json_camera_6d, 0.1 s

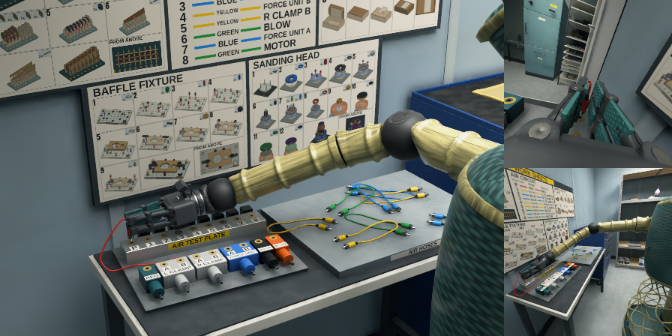R -284 130 1756, -90 27 -34, -42 -36 83, 13. Base. Camera 931, -2 -91 -41
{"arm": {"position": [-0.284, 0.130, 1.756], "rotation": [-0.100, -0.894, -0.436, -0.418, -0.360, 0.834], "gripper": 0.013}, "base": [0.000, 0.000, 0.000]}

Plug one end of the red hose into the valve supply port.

{"arm": {"position": [-0.283, 0.136, 1.759], "rotation": [-0.100, -0.894, -0.436, -0.416, -0.360, 0.835], "gripper": 0.000}, "base": [0.000, 0.000, 0.000]}
